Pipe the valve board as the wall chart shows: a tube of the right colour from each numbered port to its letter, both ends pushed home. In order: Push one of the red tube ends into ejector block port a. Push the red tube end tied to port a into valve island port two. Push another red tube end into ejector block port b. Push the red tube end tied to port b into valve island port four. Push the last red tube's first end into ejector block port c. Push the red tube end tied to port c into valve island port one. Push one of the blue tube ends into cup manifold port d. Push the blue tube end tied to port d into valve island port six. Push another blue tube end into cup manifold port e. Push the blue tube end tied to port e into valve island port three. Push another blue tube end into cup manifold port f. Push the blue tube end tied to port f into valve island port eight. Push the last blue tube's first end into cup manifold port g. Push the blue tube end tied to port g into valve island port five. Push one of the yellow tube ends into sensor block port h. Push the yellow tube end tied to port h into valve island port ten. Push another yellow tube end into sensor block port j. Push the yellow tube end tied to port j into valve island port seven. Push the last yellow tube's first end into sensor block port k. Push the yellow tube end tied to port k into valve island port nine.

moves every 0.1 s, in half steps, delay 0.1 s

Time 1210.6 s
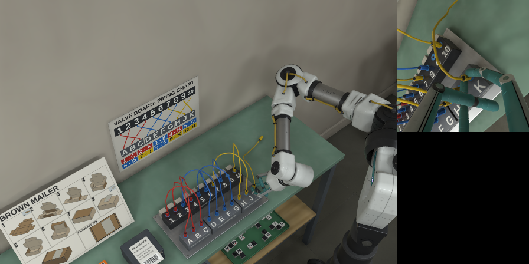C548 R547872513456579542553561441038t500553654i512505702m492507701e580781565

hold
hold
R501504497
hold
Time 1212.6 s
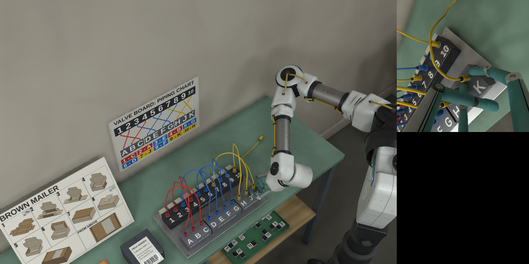C548 R547873514456579542553561441047t500553654i516508700m484510700e580781565

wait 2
R499490498493500493500
R496484501487500484500
R495476503483500478500
R495474503482500476500
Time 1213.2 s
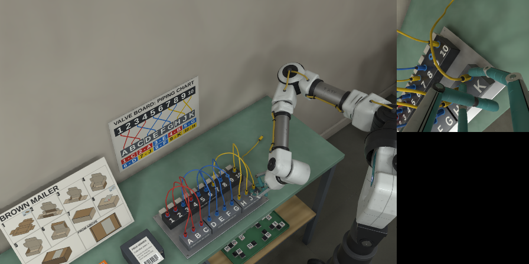C548 R547872514461584538557554438047t500553654i516509700m484509700e583778569

R494476502480500477500
R494478502482498481500e537470531
R496486501e526482521
Re514490510
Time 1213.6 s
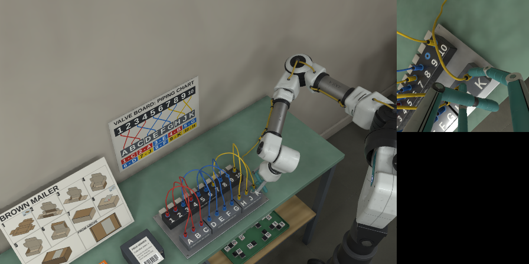C548 R546869514471591529563541434046t500553654i516509700m484509700e588775573

R501496497499500498500
hold
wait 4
R503500498
hold
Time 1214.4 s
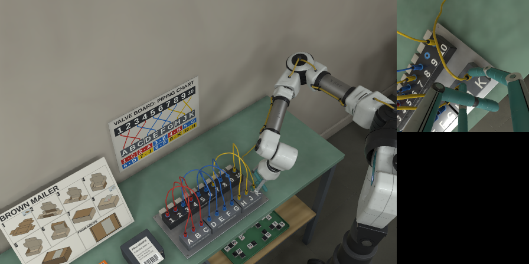C548 R546869514472592528563540433046t500553654i516509700m484509700e589773574

hold
hold
Ri492495500m508496500
hold
hold
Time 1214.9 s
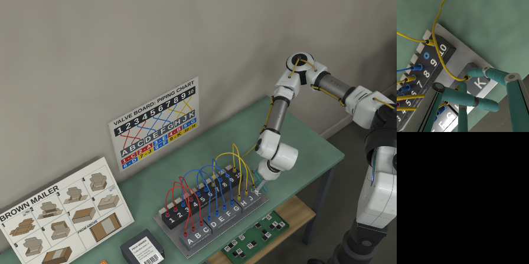C548 R546869514472592528563540433038t500553654i510505700m490506700e589773574

hold
Ri498499499m503498499
Ri496499499m504498499
Ri495499499m506497499
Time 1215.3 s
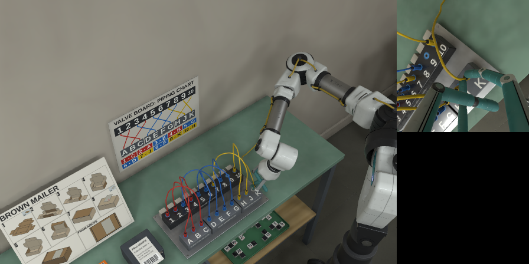C548 R546869514472592528563540433036t500553654i509504700m491505700e589773574

Ri494500499m507497499
Ri492500498
Ri491501498m508498497
hold
